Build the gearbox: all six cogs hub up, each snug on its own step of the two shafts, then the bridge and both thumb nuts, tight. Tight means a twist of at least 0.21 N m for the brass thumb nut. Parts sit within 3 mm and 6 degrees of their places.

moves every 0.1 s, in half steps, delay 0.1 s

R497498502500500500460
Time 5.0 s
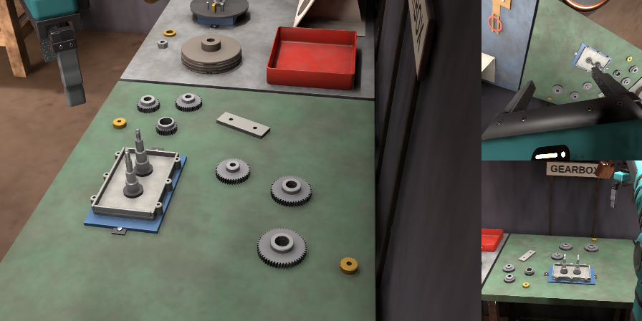C538 R443594411500600500456500590110

R503504500500500500460
R511512502500500500460
R525526504500500500478
R539540506
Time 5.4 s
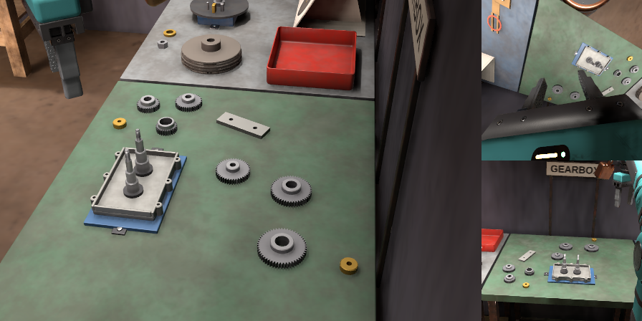C538 R444595411500600500456500590058

R556556509
R569570510
R580578512
R583582512
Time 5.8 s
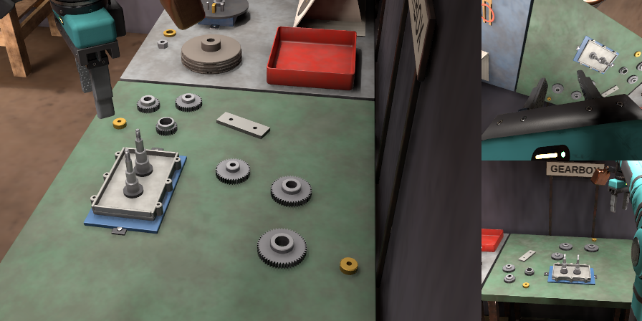C538 R453604413499600500456500590058

R583582512
R581584510
R581584510
R583584512
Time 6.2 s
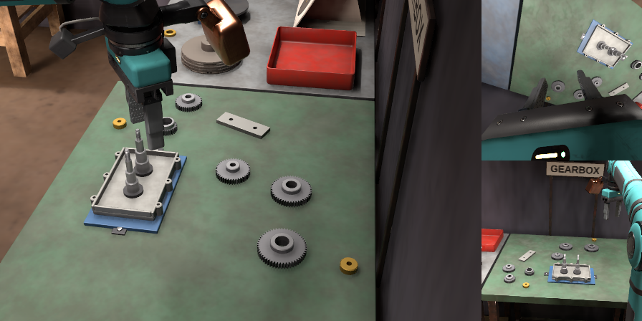C538 R467618414499600500456500590058

R584584511
R584584511
R584586511
R584588511
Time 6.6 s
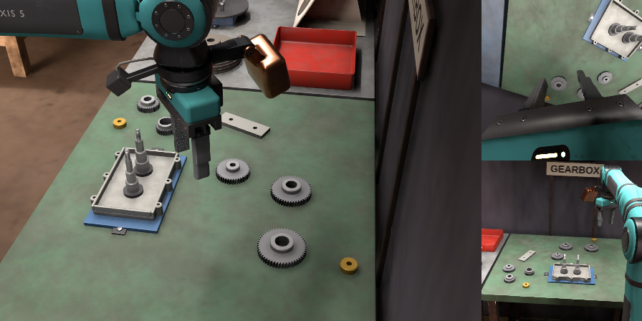C538 R481632416499600500456500590058

R585586513
R585586513
R585584513
R584582511
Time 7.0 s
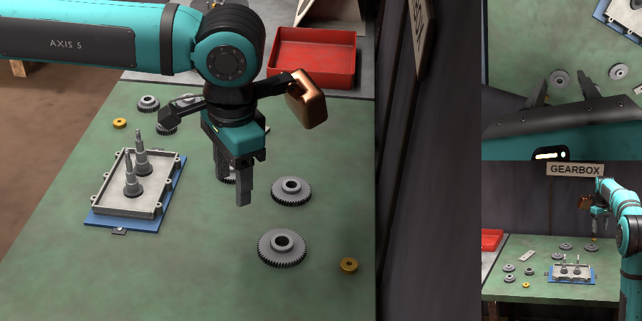C538 R496647418499600500456500590058

R579578510
R570570509
R556556509
R542540507
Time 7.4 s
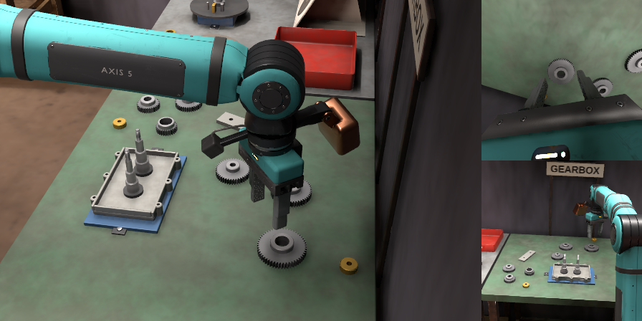C538 R509660419499600500456500590058

R526526506
hold
hold
R500498500
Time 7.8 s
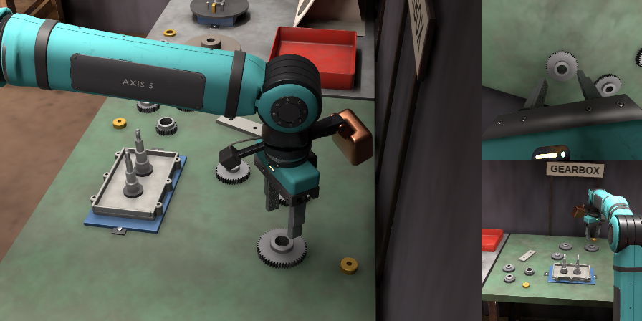C538 R513664420499600500456500590058

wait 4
R496494501
R494494502
hold
hold
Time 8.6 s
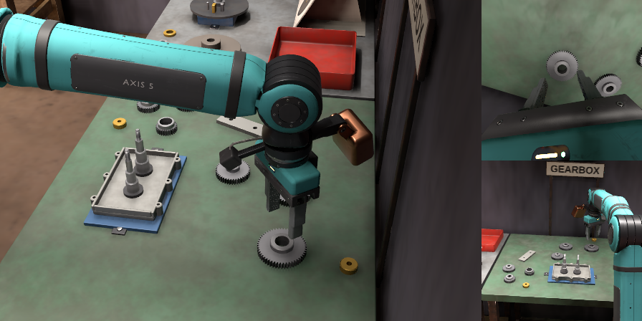C538 R513664420500600500456500590058

hold
R498504501
R498514501
R497530502
R496542501
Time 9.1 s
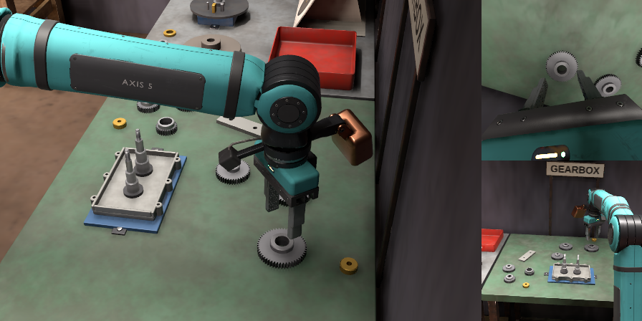C538 R513665420500600500456500590058

R496548501
R498548501
R498542501
R498532501
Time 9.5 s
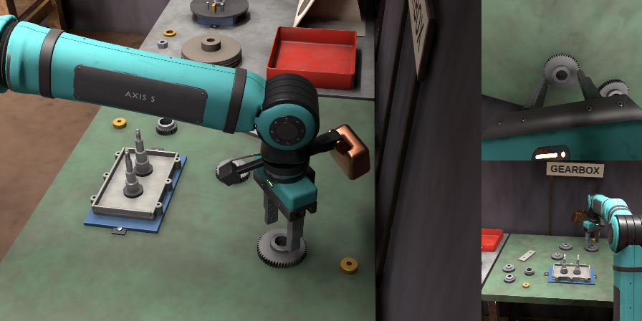C538 R513673420499600500456500590058

R498520501
hold
hold
hold
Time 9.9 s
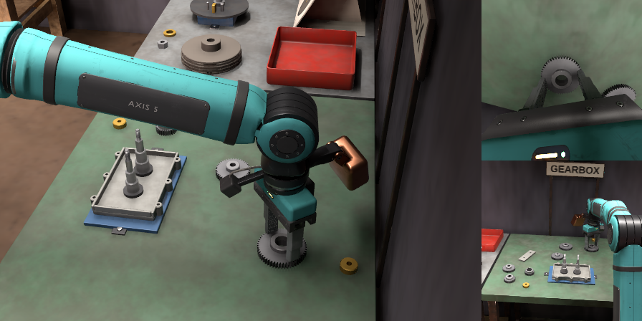C538 R513677420500600500456500590058

hold
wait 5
R497496500500500500488
R497498500
hold
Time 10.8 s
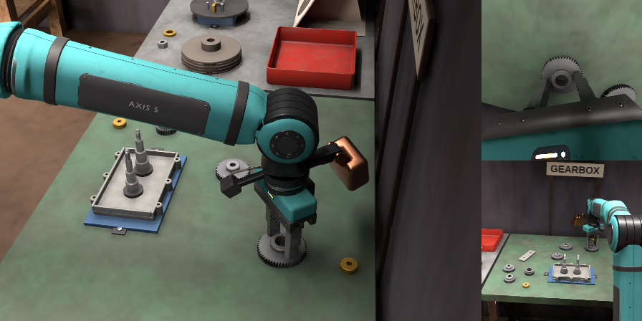C538 R513677420500600500455500590046

hold
R497498502499500498460
R497496502499500498460
R498496501500500500490
R498496501500500500490
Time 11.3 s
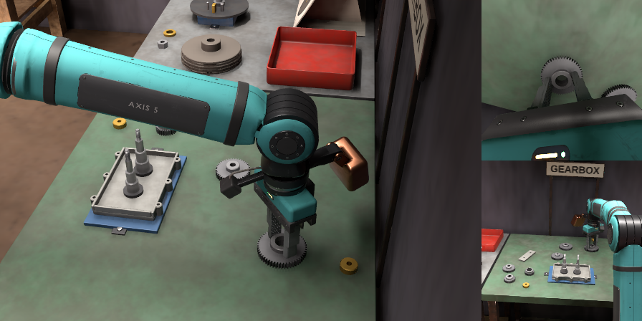C538 R513678420500600500456500590038

R498496501500500500490
hold
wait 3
R497484500
R497468500
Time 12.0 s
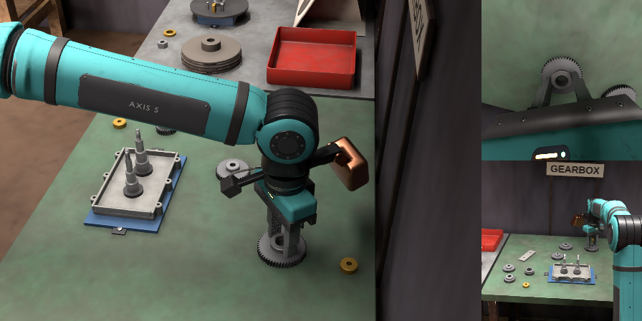C538 R513678420500600500455500590038

R496444501
R491422504
R475406513
R456398524
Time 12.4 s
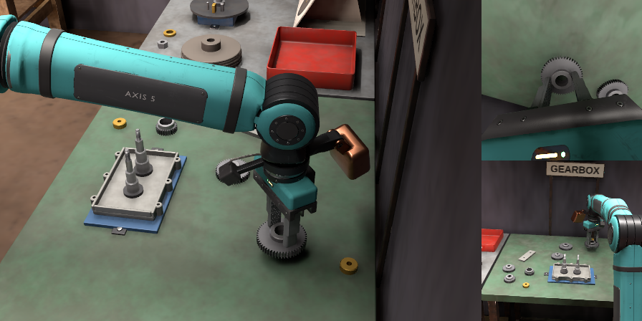C538 R513670420500600500455500590038

R434404538
R416414548
R407426552
R401436554
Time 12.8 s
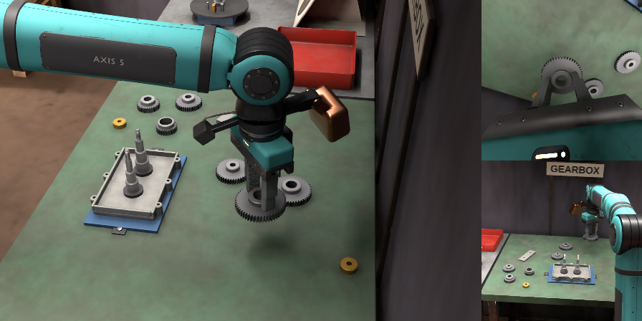C538 R502656426500600500455500590038

R398446556
R396456560
R392470563
R392480565
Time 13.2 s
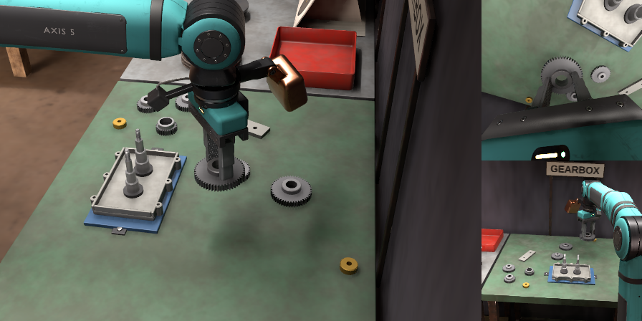C538 R486648435500600500456500590038

R402488558
R414492552
R433492541
R451494531
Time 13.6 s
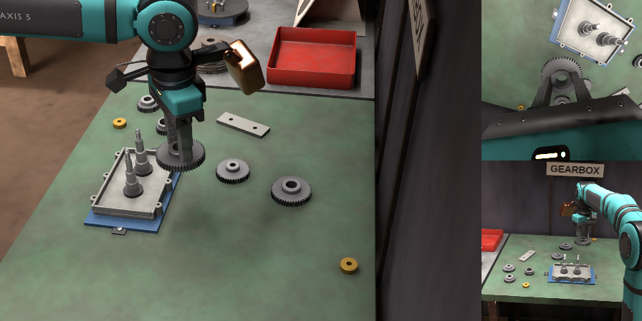C538 R471646444500600500456500590038

R468494518
hold
hold
R497496502
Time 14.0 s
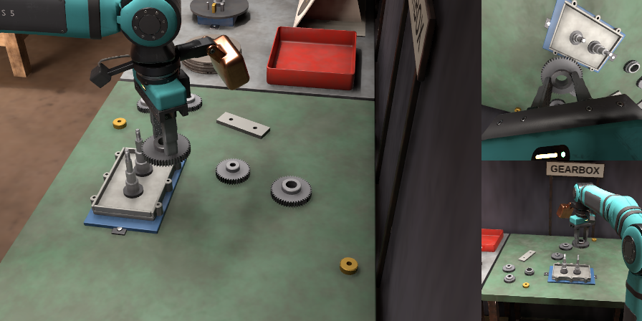C538 R466646447500600500455500590038

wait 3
R491494501
R484494504
R473494510
R463494514
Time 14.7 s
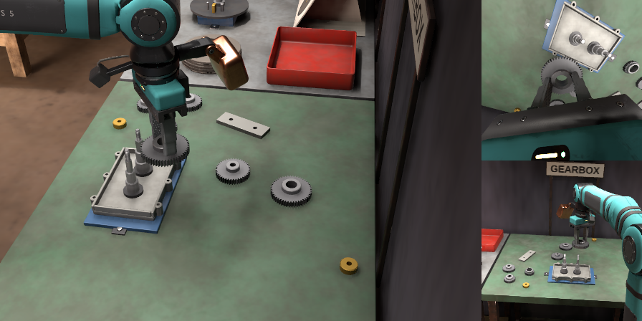C538 R466647448500600500456500590038

R451494518
R444494521
R439496522
R439498522
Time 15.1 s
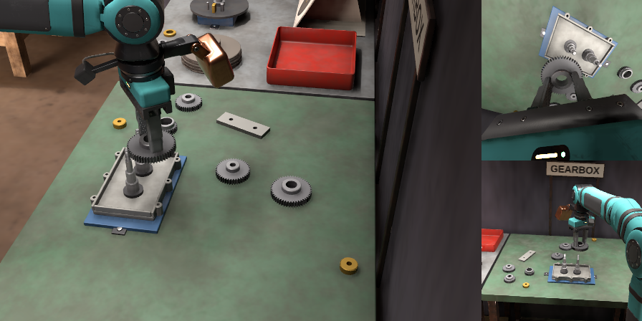C538 R459647450500600500455500590038

R445510520
R454524515
R473534510
R485538503
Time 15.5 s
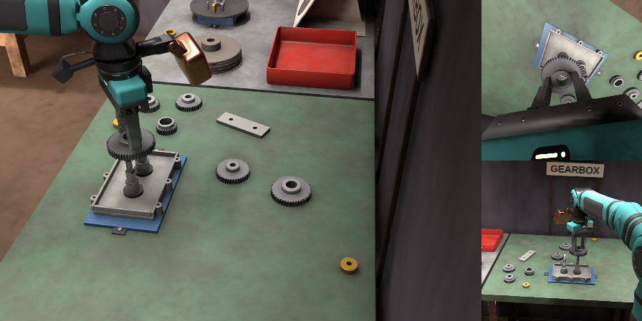C538 R450648453500600500455500590038

R494530502
R496524501
R497512500
hold
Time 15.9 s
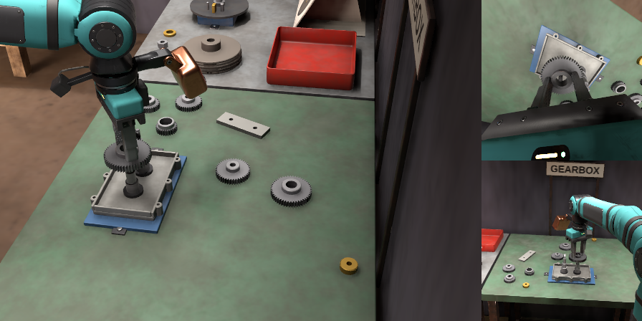C538 R449655454499600500455500590038

hold
hold
hold
R497502500
R497510500
